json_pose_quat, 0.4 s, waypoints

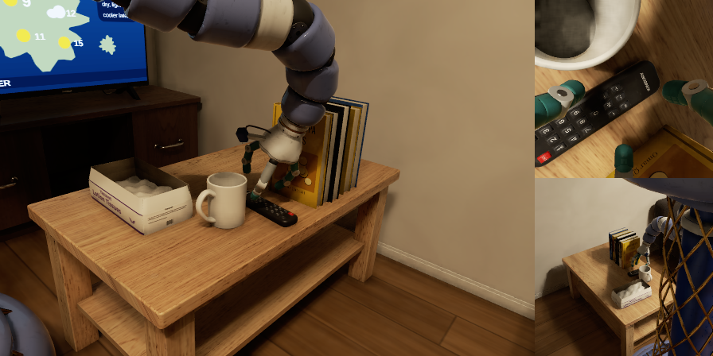R 676 -278 67, -1 45 -89, 87 45 21, 73, tips 0 -45 147, 38 22 147, -38 22 147. Camera 79 -783 401, 72 58 -38, 65 -76 5
{"arm": {"position": [0.676, -0.278, 0.067], "rotation": [0.119, -0.488, -0.842, -0.196], "gripper": 0.073, "thumb": [0.000, -0.045, 0.147], "index": [0.038, 0.022, 0.147], "middle": [-0.038, 0.022, 0.147]}}

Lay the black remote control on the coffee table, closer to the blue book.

{"arm": {"position": [0.677, -0.276, 0.021], "rotation": [0.109, -0.497, -0.838, -0.197], "index": [0.039, 0.022, 0.147], "middle": [-0.039, 0.022, 0.147]}}
